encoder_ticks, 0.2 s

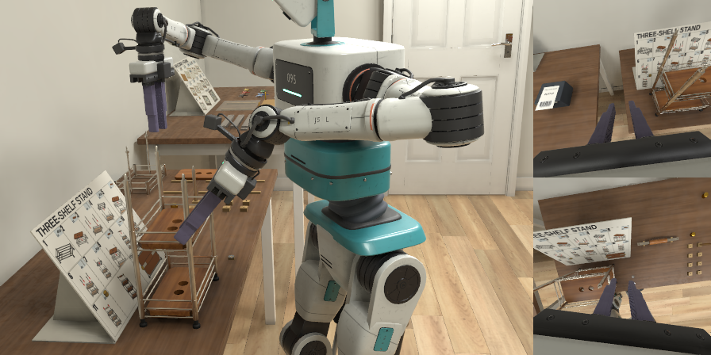R joints 110 53 -88 107 -72 104 -79, 415 -245 400, 0 1 -100, -70 -72 0, 28. L joints 116 77 -120 132 68 -48 37, 472 233 304, 57 -30 -76, -46 -89 0, 32. Torso joints 386. Base. Camera 690 1232 729, -34 -89 -31, -93 37 -4
3303,2655,1051,3270,1225,3227,1147,28,3364,2921,685,3555,2823,1501,2470,32,386,0,0,2048

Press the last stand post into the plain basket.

3330,2718,1020,3294,1227,3234,1206,28,3366,2920,687,3555,2826,1498,2470,32,385,0,0,2048
